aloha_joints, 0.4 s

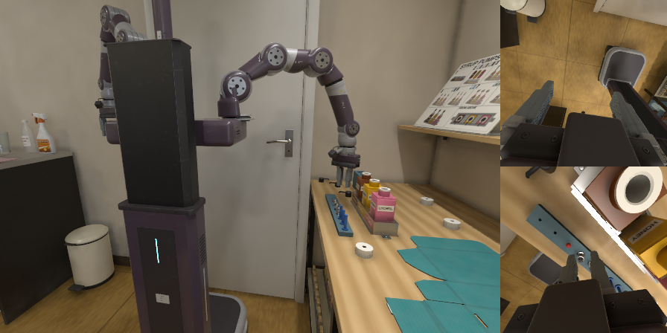R joints 72 54 25 76 -1 24 -37, 196 -600 107, -1 0 -100, -56 -83 0, 23. L joints 62 3 33 115 0 29 -61, 198 442 299, 0 0 -100, 0 -100 0, 94. Torso joints 834. Base. Camera -763 -400 394, 95 19 -23, 19 -98 -1
[1.074, 0.049, 0.579, 2.015, -0.002, 0.499, -1.072, 1.00, 1.249, 0.949, 0.442, 1.332, -0.017, 0.422, -0.644, 0.25, 0.834, 0.000, 0.000, 0.000]

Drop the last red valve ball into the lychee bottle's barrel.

[1.074, 0.049, 0.579, 2.015, -0.002, 0.499, -1.073, 1.00, 1.182, 0.989, 0.497, 1.346, -0.017, 0.306, -0.636, 0.25, 0.834, 0.000, 0.000, 0.000]
